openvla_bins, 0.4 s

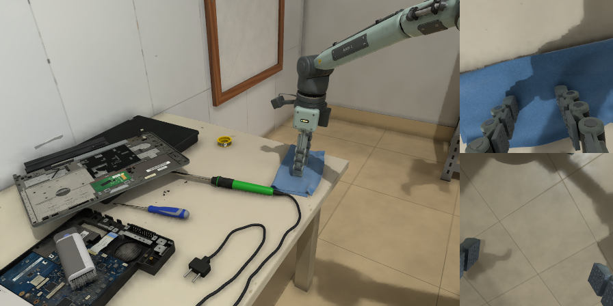R 700 -213 837, 5 86 51, -98 13 -12, 116. L 177 25 817, -1 85 53, 39 -48 78, 45. Camera 465, -5 -86 -50

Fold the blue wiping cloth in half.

128 128 128 128 128 128 255 129 129 129 128 128 129 78
